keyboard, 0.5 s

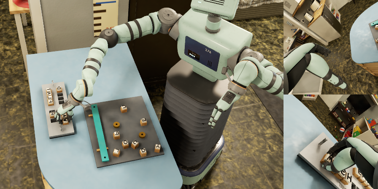R -250 1273 1031, 0 100 -1, -95 0 -30, 21, tips 12 23 104, 17 56 105, 4 57 105. L 353 973 841, 0 100 0, 63 0 78, 81, tips 13 10 103, 18 -89 104, 3 -90 105. Base. Camera 1308, 5 72 69, 100 -8 0

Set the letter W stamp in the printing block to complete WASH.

R> z9 thumb 0 -15 3 index 0 10 2 middle 0 7 1
